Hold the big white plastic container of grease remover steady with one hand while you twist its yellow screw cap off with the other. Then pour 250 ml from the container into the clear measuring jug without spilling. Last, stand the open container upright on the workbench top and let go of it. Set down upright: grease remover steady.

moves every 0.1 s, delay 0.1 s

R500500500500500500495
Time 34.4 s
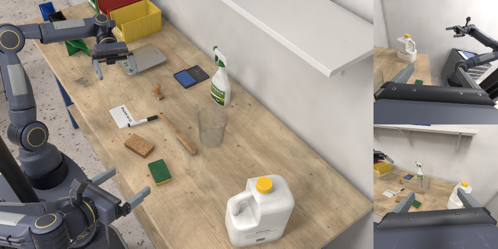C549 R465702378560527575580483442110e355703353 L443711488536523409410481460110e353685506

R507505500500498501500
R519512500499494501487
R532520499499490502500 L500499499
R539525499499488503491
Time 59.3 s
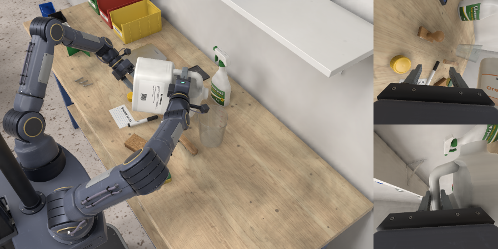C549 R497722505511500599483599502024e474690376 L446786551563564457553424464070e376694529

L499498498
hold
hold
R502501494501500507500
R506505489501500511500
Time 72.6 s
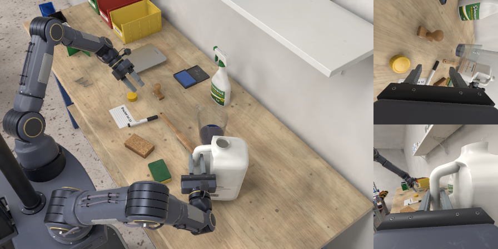C549 R506760439494489599600504506024e477699359 L446785551563565457553424463070e376694529

R499510500
R499505500500500497500
hold
hold
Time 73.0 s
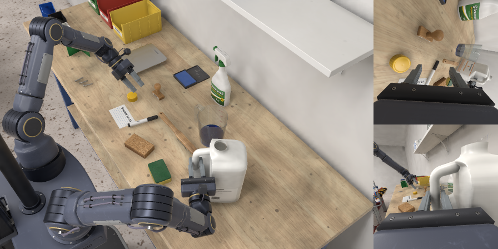C549 R506763439493489599600501507024e479701360 L446785551563565457553424463070e376694529

hold
R500502498500501499519
hold
hold
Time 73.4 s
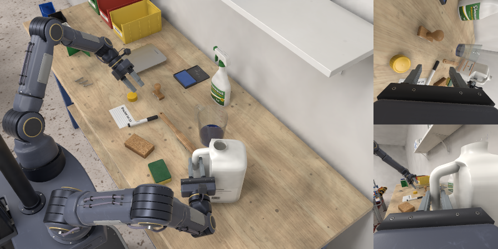C549 R506764439494489599600499506024e479701360 L446785551563565457553424463070e376694529

hold
hold
R499499500
R499499497
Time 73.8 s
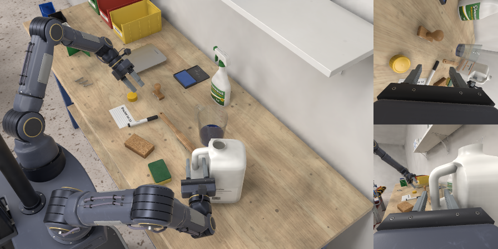C549 R506764439494489599600499506043e479701359 L446785551563565457553424463070e376694529

R500500486
R501502473
R501502465499500500500
R501500463496500500500
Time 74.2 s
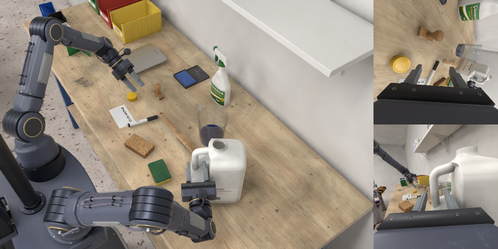C549 R507765432494489599600500506043e478701356 L446785551563565457553424463070e376694529

R501494467490500500500
R501487472486499499500
R500483476482499499500
R500483479481500499500
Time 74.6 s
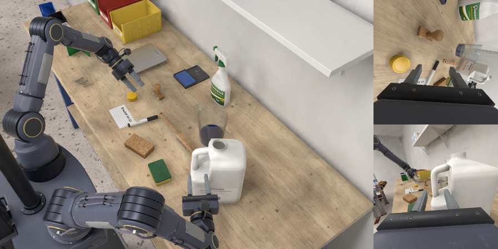C549 R508762419494504600600500506043e468691355 L446785551563565457553424463070e376694529

R500483480481500499500
R500484481482500499500
R500487484485500499500
R500490488489500499500
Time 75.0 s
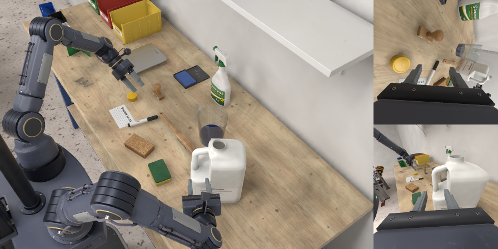C549 R508755411494530595600500506043e456680357 L446785551563565457553424463070e376694529

R500494493494500500500
R499497497
hold
hold
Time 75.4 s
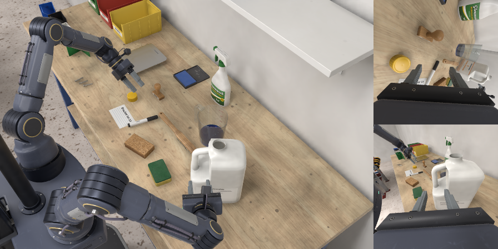C549 R508753409494537593600500506043e454678357 L446785551563565457553424463070e376694529

hold
hold
R499500500
R500500501
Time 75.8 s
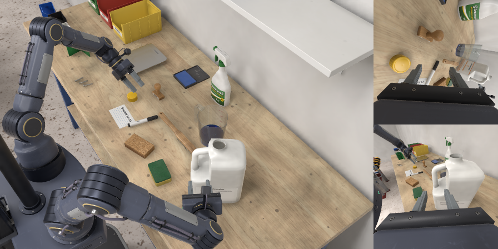C549 R508753409494537593600500506043e454678357 L446785551563565457553424463070e376694529

hold
R499499500
hold
hold
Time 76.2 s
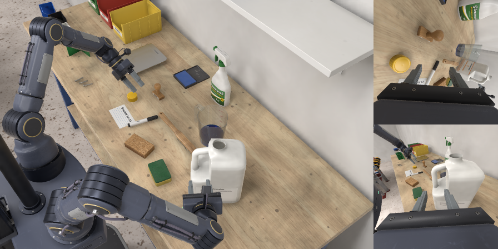C549 R508753409494537593600500506043e454678357 L446785551563565457553424463070e376694529

hold
hold
hold
hold
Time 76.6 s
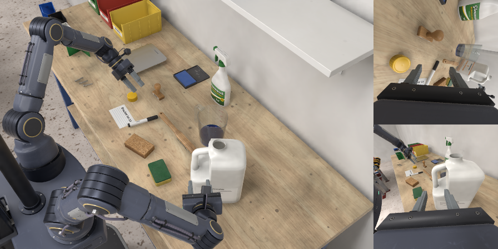C549 R508753409494537593600500506043e454678357 L446785551563565457553424463070e376694529

hold
hold
hold
hold
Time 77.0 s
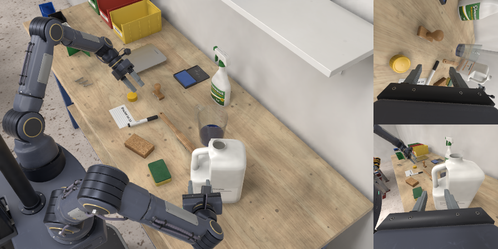C549 R508753409494537593600500506043e454678357 L446785551563565457553424463070e376694529

hold
hold
hold
hold
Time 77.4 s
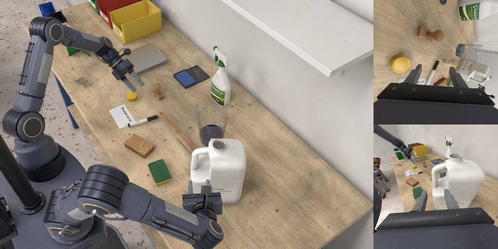C549 R508753409494537593600500506043e454678357 L446785551563565457553424463070e376694529

done
